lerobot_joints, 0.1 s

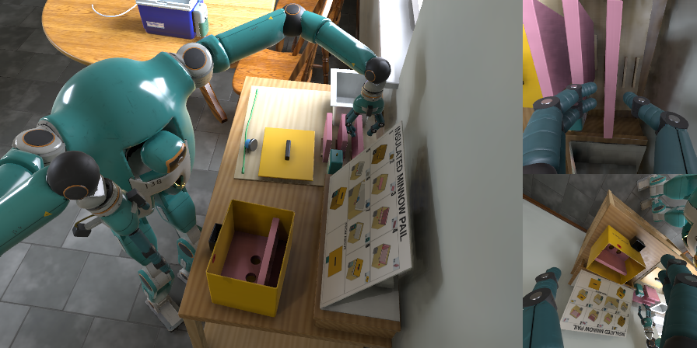R joints 96 76 -42 103 117 -103 -99, 404 -206 1223, 11 29 -95, -94 35 0, 126, tips 0 -75 146, 12 74 147, -12 74 147. L joints 71 94 -69 81 -78 82 39, 431 552 970, 0 0 -100, 81 58 0, 34, tips 0 26 145, 12 -25 147, -12 -25 147. Torso joints 482. Base. Camera 856 -391 1942, -43 47 -77, 74 67 0
{"right_j1.pos": 95.8, "right_j2.pos": 75.6, "right_j3.pos": -42.1, "right_j4.pos": 103.5, "right_j5.pos": 117.2, "right_j6.pos": -102.6, "right_j7.pos": -99.1, "right_grip.pos": 100, "right_thumb_x.pos": 0.0, "right_thumb_y.pos": -74.9, "right_thumb_z.pos": 145.6, "right_index_x.pos": 11.5, "right_index_y.pos": 73.6, "right_index_z.pos": 146.7, "right_middle_x.pos": -11.5, "right_middle_y.pos": 73.6, "right_middle_z.pos": 146.7, "left_j1.pos": 70.8, "left_j2.pos": 94.0, "left_j3.pos": -69.4, "left_j4.pos": 80.7, "left_j5.pos": -78.0, "left_j6.pos": 81.9, "left_j7.pos": 39.0, "left_grip.pos": 27, "left_thumb_x.pos": 0.0, "left_thumb_y.pos": 26.1, "left_thumb_z.pos": 145.3, "left_index_x.pos": 11.5, "left_index_y.pos": -24.9, "left_index_z.pos": 147.0, "left_middle_x.pos": -11.5, "left_middle_y.pos": -25.2, "left_middle_z.pos": 146.6, "t1.pos": 481.5, "forward.pos": 0.0, "left.pos": 0.0, "turn_left.pos": 0.0}

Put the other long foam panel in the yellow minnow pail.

{"right_j1.pos": 95.8, "right_j2.pos": 75.6, "right_j3.pos": -42.1, "right_j4.pos": 103.5, "right_j5.pos": 117.2, "right_j6.pos": -102.6, "right_j7.pos": -99.1, "right_grip.pos": 100, "right_thumb_x.pos": 0.0, "right_thumb_y.pos": -74.9, "right_thumb_z.pos": 145.6, "right_index_x.pos": 11.5, "right_index_y.pos": 73.6, "right_index_z.pos": 146.8, "right_middle_x.pos": -11.5, "right_middle_y.pos": 73.6, "right_middle_z.pos": 146.8, "left_j1.pos": 68.8, "left_j2.pos": 93.6, "left_j3.pos": -69.9, "left_j4.pos": 81.3, "left_j5.pos": -78.2, "left_j6.pos": 79.2, "left_j7.pos": 39.3, "left_grip.pos": 27, "left_thumb_x.pos": 0.0, "left_thumb_y.pos": 26.1, "left_thumb_z.pos": 145.2, "left_index_x.pos": 11.5, "left_index_y.pos": -24.8, "left_index_z.pos": 147.1, "left_middle_x.pos": -11.5, "left_middle_y.pos": -24.6, "left_middle_z.pos": 146.9, "t1.pos": 481.5, "forward.pos": -0.1, "left.pos": 0.0, "turn_left.pos": 0.0}
